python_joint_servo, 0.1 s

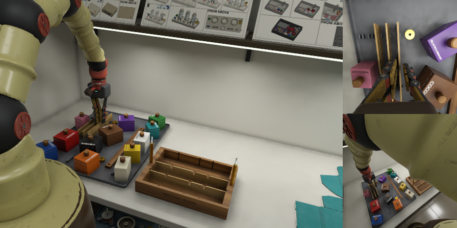R joints -43 43 27 67 1 43 15, 542 473 925, 0 1 -100, 45 -89 -1, 15. Torso joints 344. Base. Camera -55 -549 1545, 65 61 -45, 71 -70 6
arm.servo_j([-0.743, 0.742, 0.473, 1.168, 0.010, 0.751, 0.270])
arm.gripper.move(0.015)
torso.move(0.344)
base.move(0.000, 0.000, 0.000)

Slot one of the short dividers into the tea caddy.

arm.servo_j([-0.743, 0.761, 0.476, 1.159, 0.010, 0.738, 0.269])
